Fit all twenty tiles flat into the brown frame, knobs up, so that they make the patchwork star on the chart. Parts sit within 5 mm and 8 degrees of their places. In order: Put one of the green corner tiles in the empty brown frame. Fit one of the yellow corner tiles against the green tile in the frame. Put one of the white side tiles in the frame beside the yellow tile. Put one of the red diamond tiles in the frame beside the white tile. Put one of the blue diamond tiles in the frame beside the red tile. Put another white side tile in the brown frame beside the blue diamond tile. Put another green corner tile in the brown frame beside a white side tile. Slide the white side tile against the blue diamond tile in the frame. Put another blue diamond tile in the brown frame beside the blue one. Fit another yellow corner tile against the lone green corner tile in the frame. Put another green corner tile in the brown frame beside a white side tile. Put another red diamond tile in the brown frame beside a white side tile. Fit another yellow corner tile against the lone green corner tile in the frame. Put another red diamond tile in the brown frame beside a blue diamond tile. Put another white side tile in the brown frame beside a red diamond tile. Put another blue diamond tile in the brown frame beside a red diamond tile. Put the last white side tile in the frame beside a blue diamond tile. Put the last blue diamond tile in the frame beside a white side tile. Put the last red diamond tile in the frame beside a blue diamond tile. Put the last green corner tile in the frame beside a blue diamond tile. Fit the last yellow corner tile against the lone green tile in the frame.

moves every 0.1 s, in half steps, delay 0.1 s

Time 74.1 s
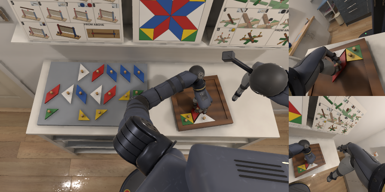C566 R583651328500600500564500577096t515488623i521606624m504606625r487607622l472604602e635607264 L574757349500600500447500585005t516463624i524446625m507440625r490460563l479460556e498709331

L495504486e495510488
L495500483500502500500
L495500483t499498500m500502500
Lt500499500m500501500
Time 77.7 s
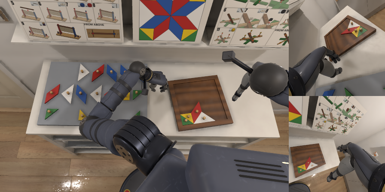C566 R583651328500600500564500577096t515488623i521606624m504606625r487607622l472604602e635607264 L521747371500600500402500481022t515472625i524435625m507435626r490460566l479461559e452707307

L446502526501462502500
L447502525500464500500
L447502525500464500500
L447500525501464502500
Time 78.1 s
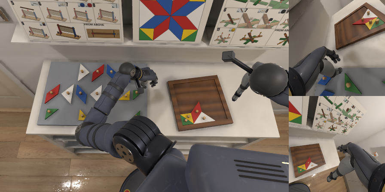C566 R583651328500600500564500577096t515488623i521606624m504606625r487607622l472604602e635607264 L509748377501600500411500454022t515472625i524435625m507435626r490460566l479461559e449707300

L447500525501464502500
L449500527500464500500
L447502528498464501500
L447502531500462500500
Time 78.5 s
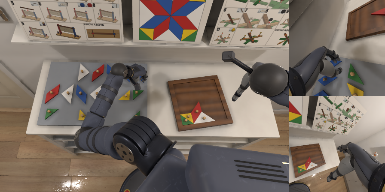C566 R583651328500600500564500577096t515488623i521606624m504606625r487607622l472604602e635607264 L497748383501600500428500431022t515472625i524435625m507435626r490460566l479461559e449708296

L447500531501462502500e513512491
L446498529501464502500
L447496528500464500500
L447496525500464500500
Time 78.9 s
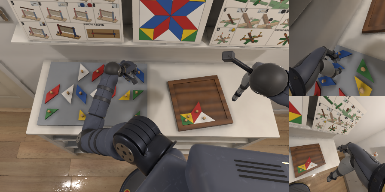C566 R583651328500600500564500577096t515488623i521606624m504606625r487607622l472604602e635607264 L485748390500600500451500413022t515472625i524435625m507435626r490460566l479461559e451710294

L447498525501464502500
L449498527500462503500
L447500528498462501500
L449502527500464500500
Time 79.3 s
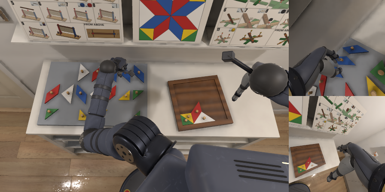C566 R583651328500600500564500577096t515488623i521606624m504606625r487607622l472604602e635607264 L473747396500600500478500403022t515472625i524435625m507435626r490460566l479461559e453711295

L452508524501468502500
L456512520501470502500
L465512515501476502500
L475510511501484502500
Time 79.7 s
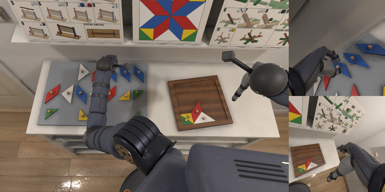C566 R583651328500600500564500577096t515488623i521606624m504606625r487607622l472604602e635607264 L463749401500600500502500400022t515472625i524435625m507435626r490460566l479461559e456713298

L484508506500490500500
L490508504500494500500
hold
L500502500
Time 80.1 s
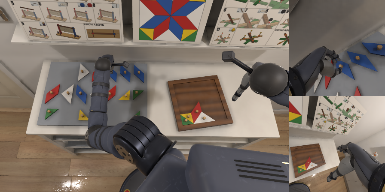C566 R583651328500600500564500577096t515488623i521606624m504606625r487607622l472604602e635607264 L460751403500600500509500400022t515472625i524435625m507435626r490460566l479461559e458713299

L500502500
hold
hold
hold
L502512499
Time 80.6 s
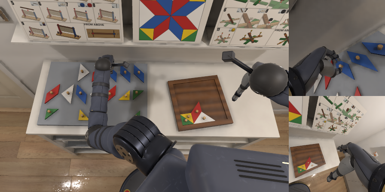C566 R583651328500600500564500577096t515488623i521606624m504606625r487607622l472604602e635607264 L460752403500600500509500400022t515472625i524435625m507435626r490460566l479461559e458713299

L502526496t500494500i500504500m500505500
L500526497i500505500m500506500
L499518498t500494500i500505500m500506500
L499510498t500494500i500505500m500506500
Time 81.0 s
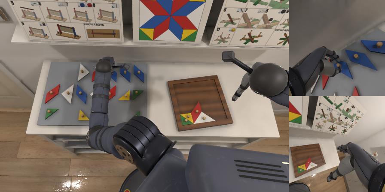C566 R583651328500600500564500577096t515488623i521606624m504606625r487607622l472604602e635607264 L460756402500600500509500400015t515468625i524438625m507438626r490460566l479461559e459714298

Lt500494500i500505500m500506500
Lt500499499i500505500m500501499
Li500506500
Li499506500
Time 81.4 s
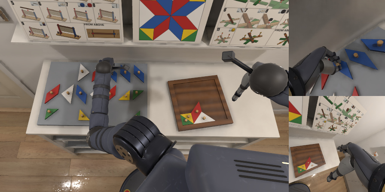C566 R583651328500600500564500577096t515488623i521606624m504606625r487607622l472604602e635607264 L460757402500600500509500400007t516465625i524444626m507442627r490460566l479461559e459714298

Lt500494499i499501499m499504499
Lt500493499i499499499r500500498l500500499
L501492502l500500498
L504482502m500503499r500500498
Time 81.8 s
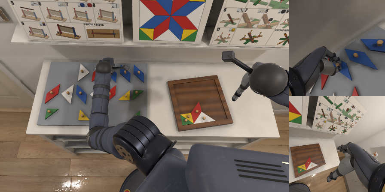C566 R583651328500600500564500577096t515488623i521606624m504606625r487607622l472604602e635607264 L460757402500600500509500400006t515465625i524446626m506442625r490460566l479461559e459714298

L504472499i500501499r500499498
L506466498500502500500
L519468491500508500500
L535474482500514500500
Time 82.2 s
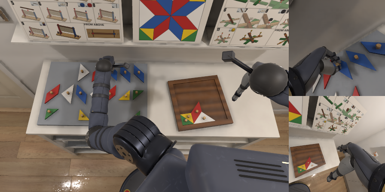C566 R583651328500600500564500577096t515488623i521606624m504606625r487607622l472604602e635607264 L461752402500600500508500400005t515464625i524445625m506442626r490459563l478461557e458713298

L554484471498520501500
L573494462498526501500
L592500459499534498500
L601500457499538498500
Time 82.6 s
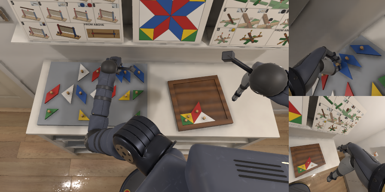C566 R583651328500600500564500577096t515488623i521606624m504606625r487607622l472604602e635607264 L472748396499600500493500400005t515464625i524445625m506442626r490459563l478461557e457714295

L602498455500538500500
L601498454500538500500
L597498452499538498500
L594498452499538498500
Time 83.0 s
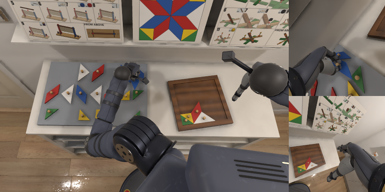C566 R583651328500600500564500577096t515488623i521606624m504606625r487607622l472604602e635607264 L495748386499600500465500406005t515464625i524445625m506442626r490459563l478461557e458715291

L596500455500538497500e513506502
L602502458500538497500
L602504455499536498500
L598504454500536500500
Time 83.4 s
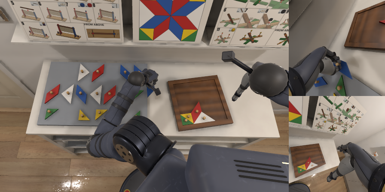C566 R583651328500600500564500577096t515488623i521606624m504606625r487607622l472604602e635607264 L517748376500600500439500421005t515464625i524445625m506442626r490459563l478461557e460716292

L597504452500538500500
L597502452499538498500
L598500454499538498500e538512528
L599498455499538498500
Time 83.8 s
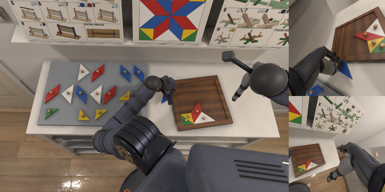C566 R583651328500600500564500577096t515488623i521606624m504606625r487607622l472604602e635607264 L538749365500600500419500442005t515464625i524445625m506442626r490459563l478461557e465717297

L593498461499534498500
L581500468500530500500
L563504474502524499500
L547506480500518497500
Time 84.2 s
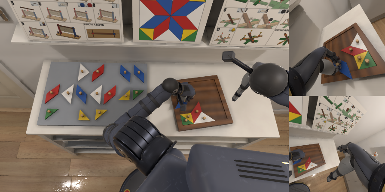C566 R584651328500600500564500577096t515488623i521606624m504606625r487607622l472604602e635607264 L559749357499600500406499465005t515464625i524445625m506442626r490459563l478461557e475719304

L529508488499512498500
L514510495500506500500
L506518498
L502520499t499496499l501499499
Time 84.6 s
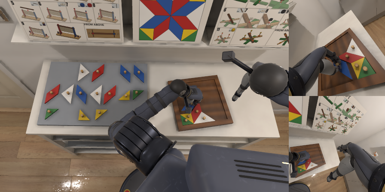C566 R583651328500600500564500577096t515488623i521606624m504606625r487607622l472604602e635607264 L566751354499600500403500475005t515464625i524445625m506442626r490459563l478461557e479720306

L499516498
L500510500
L500506500
hold
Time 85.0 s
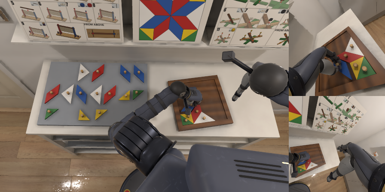C566 R583651328500600500564500577096t515488623i521606624m504606625r487607622l472604602e635607264 L566754354500600500403500475006t515464625i524445625m506442626r490459562l479460556e479720305

hold
hold
hold
L501502502500496500500
L501506502500494500500
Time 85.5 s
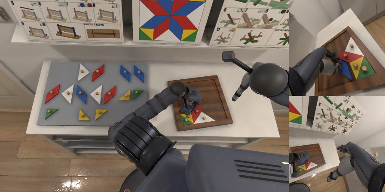C566 R583651328500600500564500577096t515488623i521606624m504606625r487607622l472604602e635607264 L566755354500600500403500474006t515464625i524445625m506442626r490459562l479460556e479720305

L500512500
L499514498
L499510493
L498504489
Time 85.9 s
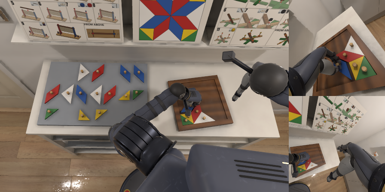C566 R584651328500600500564500577096t515488623i521606624m504606625r487607622l472604602e635607264 L566757354500600500404500472006t515464625i524445625m506442626r490459562l479460556e479721304

L495500486e497504484
L495500486t499497499i500501500m500503499
Lt500499500i500501500m500501500
L499502498t500501500i500499500m500499500
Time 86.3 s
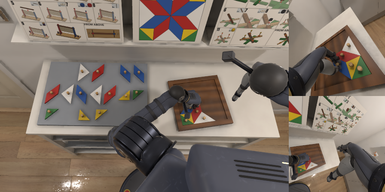C566 R584651328500600500564500577096t515488623i521606624m504606625r487607622l472604602e635607264 L566758351500600500404500472006t515464625i524445625m506441626r490459562l479460556e478721301

Lt500503500i500498500m500498500
Lt500504500i500496500m500497500
Lt500505500i500495500m500496500
Lt500506500i500493500m500494499r500500502l500500501
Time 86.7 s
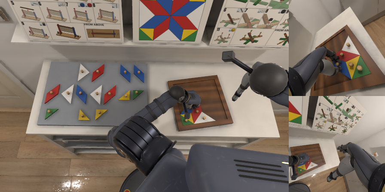C566 R583651328500600500564500577096t515488623i521606624m504606625r487607622l472604602e635607264 L566758351500600500404500472012t515467625i524442625m506438626r490459562l479460556e478721301

Lm500496499l500500502
Lm500498499
Lr500500502
L500494500i500499500m500501500r500501501l500501501
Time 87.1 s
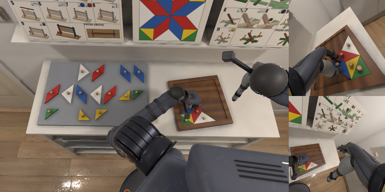C566 R583651328500600500564500577096t515488623i521606624m504606625r487607622l472604602e635607264 L566758351500600500404500472022t515472625i524436625m506434625r490459564l479460558e478721301

L500486500r500501501
L498478501
L493472504500496500500l500500501
L477472504500490500500
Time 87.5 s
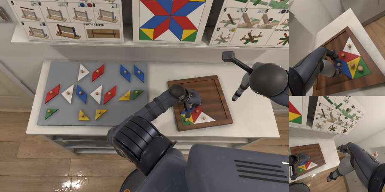C566 R583651328500600500564500577096t515488623i521606624m504606625r487607622l472604602e635607264 L565754351500600500404500472022t515472625i524435625m506435625r490460566l479461559e478721302

L460476506500486500500
L440476510500478500500
L423480515500472500500
L410490516500468500500e452490452
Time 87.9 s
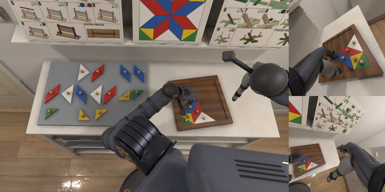C566 R584651328500600500564500577096t515488623i521606624m504606625r487607622l472604602e635607264 L555749353500600500409500458022t515472625i524435625m506435625r490460566l478461560e472720299

L404498515500464500500
L403502514498464501500
L401504515498464501500
L403504516500464500500
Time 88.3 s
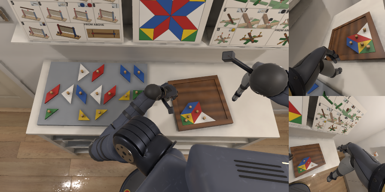C566 R583651328500600500564500577096t515488623i521606624m504606625r487607622l472604602e635607264 L533748357500600500424500436022t515472625i524435625m506435625r490460566l478461560e462717288

L403504514501464502500
L401500512501464502500
L400496513500464500500e489490451
L401496512498464501500e496492456
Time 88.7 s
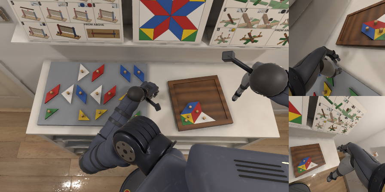C566 R583651328500600500564500577096t515488623i521606624m504606625r487607622l472604602e635607264 L514748360501600500442501419022t515472625i524435625m506435625r490460566l478461560e455713276

L403498511500464503500e495490461
L403500511500462503500
L402502509500464500500
L403500508500464500500
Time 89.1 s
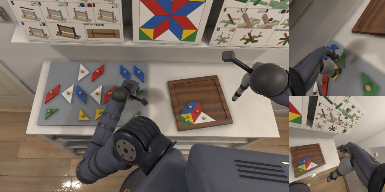C566 R583651328500600500564500577096t515488623i521606624m504606625r487607622l472604602e635607264 L489748363500600500470500405022t515472625i524435625m506435625r490460566l478461560e454711267

L404496510501464502500
L404496510500464503500
L403496508498464501500
L403498508500464500500
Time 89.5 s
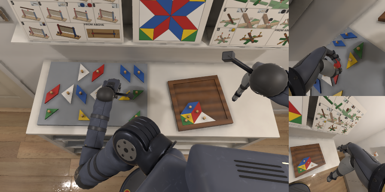C566 R583651328500600500564500577096t515488623i521606624m504606625r487607622l472604602e635607264 L467747365500600500498500400022t515472625i524435625m506435625r490460566l478461560e453710263

L405500507501464502500
L403500505500464503500
L403500505498464501500
L402498507500464500500
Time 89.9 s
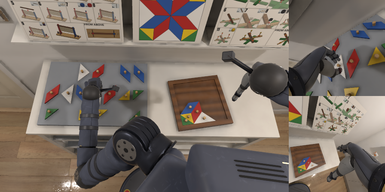C566 R583651328500600500564500577096t515488623i521606624m504606625r487607622l472604602e635607264 L445747366500600500525500403022t515472625i524435625m506435625r490460566l478461560e453710263

L402496507501462502500
L402498504501462502500
L402500501500464503500
L411504501498468501500
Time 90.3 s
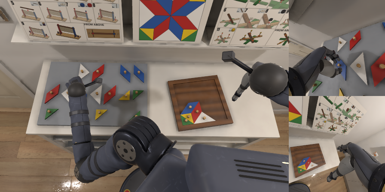C566 R583651328500600500564500577096t515488623i521606624m504606625r487607622l472604602e635607264 L423747367501600500552500414022t515472625i524435625m506435625r490460566l478461560e452711268

L422510502500472500500
L439514503501476502500
L457514503500482503500
L476510503500490503500
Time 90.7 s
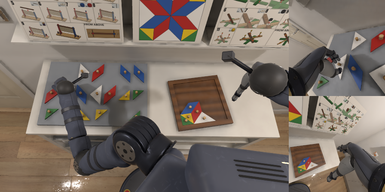C566 R583651328500600500564500577096t515488623i521606624m504606625r487607622l472604602e635607264 L407749368501600500568500427022t515472625i524435625m506435625r490460566l478461560e451711274

L489508502
L496506501500498500500
hold
hold
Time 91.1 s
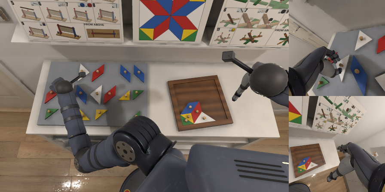C566 R583651328500600500564500577096t515488623i521606624m504606625r487607622l472604602e635607264 L405751368500600500571500429022t515472625i524435625m506435625r490460566l478461560e451711276

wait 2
L500514503
L498526507t500494499i500503500m500504500
L498528507t500493499i500504500m500505500
L498522504i500504500m500505500
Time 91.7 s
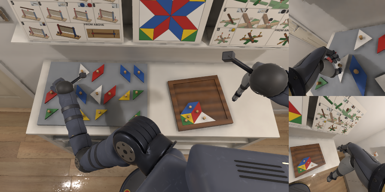C566 R583651328500600500564500577096t515488623i521606624m504606625r487607622l472604602e635607264 L405754369500600500571500429021t515471625i524435625m506436625r490460566l478461560e452711277

L500512500t500496500i499504500m500505500
Lt500497500i500504500m500505500
Lt500502500i500504500m500501499
L500500500i500505500m500500499
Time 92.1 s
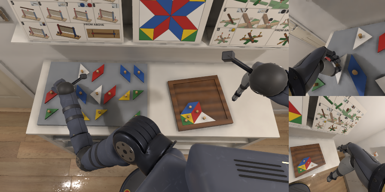C566 R583651328500600500564500577096t515488623i521606624m504606625r487607622l472604602e635607264 L404757369500600500571500429010t515466624i524441625m506441626r490460566l478461560e452712278

Lt500501500i500505500
Li500505500
L500498500t500499500i500502500
L499490498t500496499m500502499r500500499l501500499
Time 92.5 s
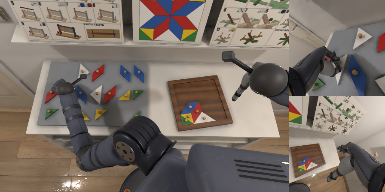C566 R583651328500600500564500577096t515488623i521606624m504606625r487607622l472604602e635607264 L404757369500600500571500429009t515468624i524446625m506441625r490460566l478461560e452712278

L499482498r500500498l501500498
L500472500
L504466502500502500500m500502500r500499498l500500498
L513470499500508500500
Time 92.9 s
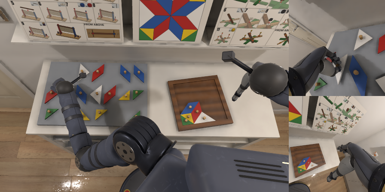C566 R583651328500600500564500577096t515488623i521606624m504606625r487607622l472604602e635607264 L404753369500600500571500429007t515466624i524447625m506441625r490460564l479461558e451711277

L523478496500514500500
L537488494500520500500m500503499
L549496495500526500500
L560498495500532500500
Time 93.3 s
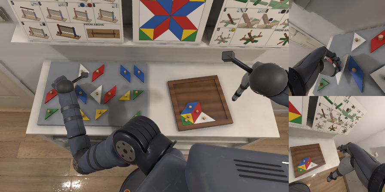C566 R583651328500600500564500577096t515488623i521606624m504606625r487607622l472604602e635607264 L409749369500600500563500422007t515466624i524447625m506441626r491459563l479461557e450710274

L565498498500536500500
L565498498500538500500
L564500494499538498500
L563500495500538497500
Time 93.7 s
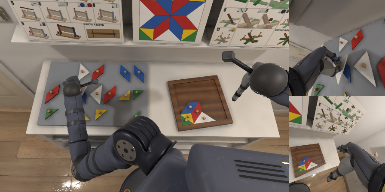C566 R583651328500600500564500577096t515488623i521606624m504606625r487607622l472604602e635607264 L423748368499600500540500408006t515466624i524447625m507442626r491459563l479461557e450709268

L564502497502538499500
L565500496500536500500
L567496494499536498500
L567498494499538498500
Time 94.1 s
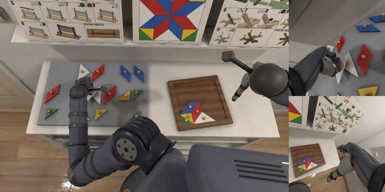C566 R583651328500600500564500577096t515488623i521606624m504606625r487607622l472604602e635607264 L438748367499600500513500401006t515466624i524447625m507442626r491459563l479461557e448706264

L568500496502538499500
L568500496502536499500
L568500496499536498500
L565500496499538498500
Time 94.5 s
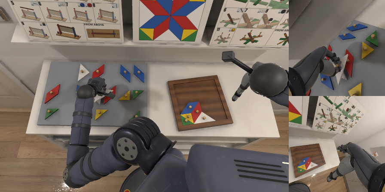C566 R583651328500600500564500577096t515488623i521606624m504606625r487607622l472604602e635607264 L453748366500600500484500401006t515466624i524447625m507442626r491459563l479461557e445704263

L565500496500538500500
L564500497500538500500
L562500501500536497500
L562500498500536497500
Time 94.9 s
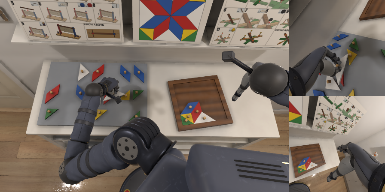C566 R583651328500600500564500577096t515488623i521606624m504606625r487607622l472604602e635607264 L468748365499600500456500410006t515466624i524447625m507442626r491459563l479461557e441701267

L564500497500538500500
L564500497500538500500
L565500496500536500500
L565500496500536500500
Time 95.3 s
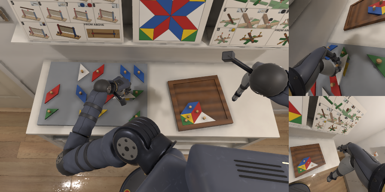C566 R583651328500600500564500577096t515488623i521606624m504606625r487607622l472604602e635607264 L482748365500600500432500427006t515466624i524447625m507442626r491459563l479461557e438700274

L564498497499538498500
L563498495499538498500
L564498494502536499500
L566498493502536499500
